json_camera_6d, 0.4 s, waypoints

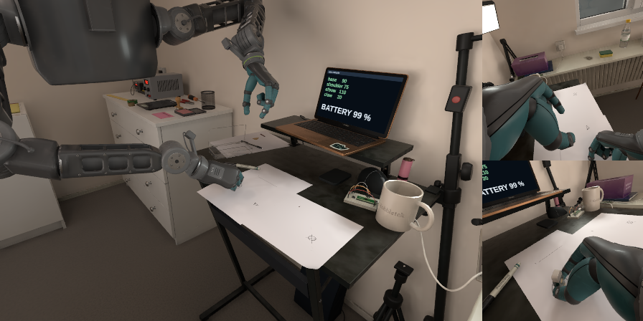R -23 64 806, 24 37 90, 94 15 -31, 6, tips 15 32 124, 16 60 125, 7 45 63, -10 43 55. L 38 -135 722, -25 96 15, -74 -28 61, 23, tips 15 -20 124, 15 -74 125, 7 -43 74, -10 -40 66. Camera 413, 0 -91 -42
{"right": {"position": [-0.023, 0.064, 0.806], "rotation": [0.245, -0.918, 0.311, 0.940, 0.146, -0.309], "gripper": 0.006, "thumb": [0.015, 0.032, 0.124], "index": [0.016, 0.060, 0.125], "middle": [0.007, 0.045, 0.063], "ring": [-0.010, 0.043, 0.055]}, "left": {"position": [0.038, -0.135, 0.722], "rotation": [-0.622, -0.042, -0.782, -0.743, -0.284, 0.606], "gripper": 0.023, "thumb": [0.015, -0.020, 0.124], "index": [0.015, -0.074, 0.125], "middle": [0.007, -0.043, 0.074], "ring": [-0.010, -0.040, 0.066]}}

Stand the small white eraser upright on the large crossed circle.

{"right": {"position": [-0.023, 0.064, 0.806], "rotation": [0.246, -0.918, 0.311, 0.940, 0.147, -0.309], "gripper": 0.011, "thumb": [0.015, 0.027, 0.125], "index": [0.015, 0.064, 0.126], "middle": [0.007, 0.045, 0.063], "ring": [-0.010, 0.043, 0.056]}, "left": {"position": [0.038, -0.135, 0.722], "rotation": [-0.622, -0.041, -0.782, -0.743, -0.284, 0.606], "gripper": 0.023, "thumb": [0.015, -0.020, 0.124], "index": [0.015, -0.074, 0.125], "middle": [0.007, -0.043, 0.074], "ring": [-0.010, -0.040, 0.066]}}
